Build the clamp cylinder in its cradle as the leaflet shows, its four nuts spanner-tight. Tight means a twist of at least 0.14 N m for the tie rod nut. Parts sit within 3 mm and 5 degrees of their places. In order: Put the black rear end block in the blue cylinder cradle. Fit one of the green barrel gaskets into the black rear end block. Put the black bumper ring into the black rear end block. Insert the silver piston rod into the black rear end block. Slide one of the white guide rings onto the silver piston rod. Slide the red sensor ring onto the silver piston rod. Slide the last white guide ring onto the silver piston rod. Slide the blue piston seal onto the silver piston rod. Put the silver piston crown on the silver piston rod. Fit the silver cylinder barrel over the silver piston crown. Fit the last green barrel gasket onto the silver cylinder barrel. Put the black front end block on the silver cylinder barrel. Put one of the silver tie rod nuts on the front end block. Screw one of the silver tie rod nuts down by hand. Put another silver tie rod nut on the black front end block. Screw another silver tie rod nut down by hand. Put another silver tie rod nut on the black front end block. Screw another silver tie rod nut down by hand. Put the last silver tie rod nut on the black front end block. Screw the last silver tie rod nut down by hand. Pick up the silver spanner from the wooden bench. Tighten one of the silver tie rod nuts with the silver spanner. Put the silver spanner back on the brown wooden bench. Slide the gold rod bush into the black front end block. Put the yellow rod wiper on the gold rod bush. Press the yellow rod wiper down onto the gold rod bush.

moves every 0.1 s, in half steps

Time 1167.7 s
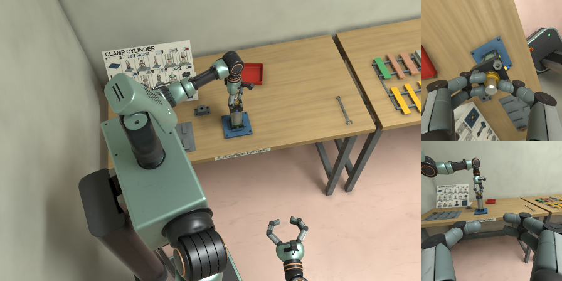C556 R532807367495502600600496506034t500474629i512525631m488525631e467780280 L495818507499600500465499406017t500518630i512484631m488484631e425767470

L497500499
hold
hold
L497498499
L497500499
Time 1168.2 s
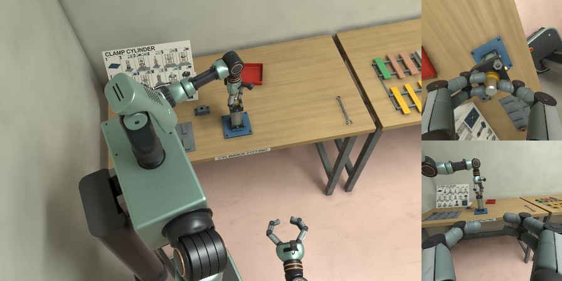C556 R532807367495502600600496506034t500474629i512525631m488525631e467780280 L494819507499600500465499406017t500518630i512484631m488484631e425767470

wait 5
Lt500497498i500503498m500502499
Lt500499500i500501500m500501500
Lt500501500i500499500m500499500
L499496496t500503500i500497500m500497500
hold
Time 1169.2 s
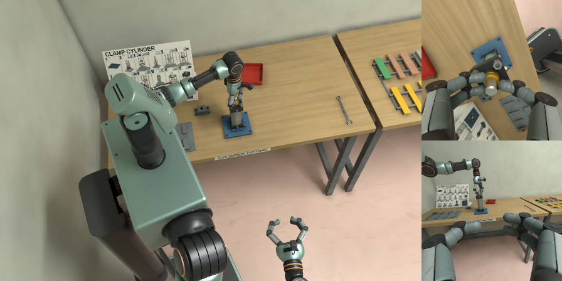C556 R532807367495502600600496506034t500474629i512525631m488525631e467780280 L494819507499600500465499406019t500519629i512483631m488483631e425767470

Li500497500m500497500
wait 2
Lt500501500i500499499
hold
L497496499t500503500i500497499m500497499
L497490499i500497500
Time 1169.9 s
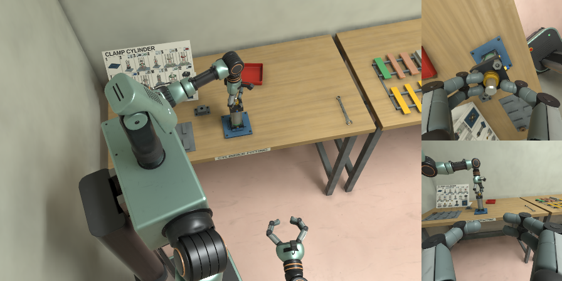C556 R532807367495502600600496506034t500474629i512525631m488525631e467780280 L494818507499600500465499406025t500522629i512480630m488480631e425767470

L499484498t500504500i500495500m500495500
L499478498t500504500m500496500
L499472498t500504500i500496500m500496500
L497466499t500506500i500494500m500494500
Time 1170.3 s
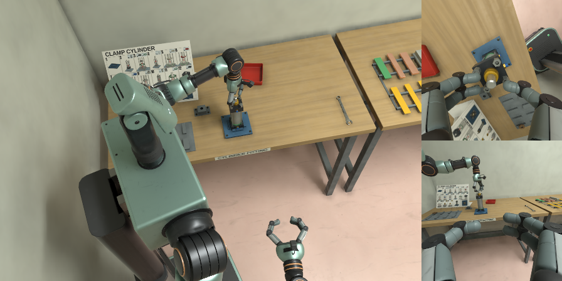C556 R532807367495502600600496506034t500474629i512525631m488525631e467780280 L494814507499600500465499406035t500527629i512474630m488474630e424765472

L497460499t500503500i500496500m500496500
L499454496499500498500t500507504i500489507m500489507
L504456486501500496500t500503502i500497500m500497500
L515468469504500492500t500506505i500491509m500490509
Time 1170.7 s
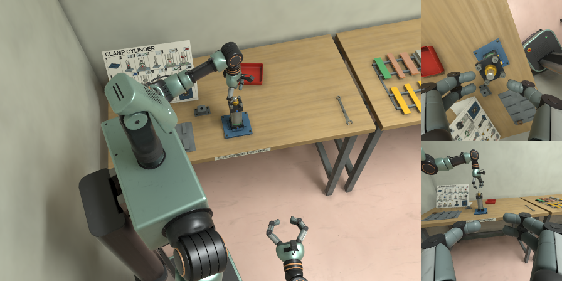C556 R532807367495502600600496506034t500474629i512525631m488525631e467780280 L495805506501600500465501406049t500533632i512467634m488467634e423763475

L525484449507500489500t500506505i500495505m500494505
L530494441508500487500t500512513i500488512m500488512
L531494438509500484500t500518511i500485508m500485508
L529496437509500484500i500487506
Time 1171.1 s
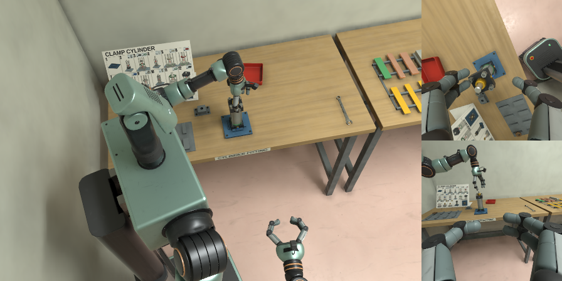C556 R532807367495502600600496506034t500474629i512525631m488525631e467780280 L502804494511599506466510407080t500548644i512452645m488451645e422767469

L527498438507500485500
L528498440507500485500
L531496443507500485500t500501500
L531496443507500485500
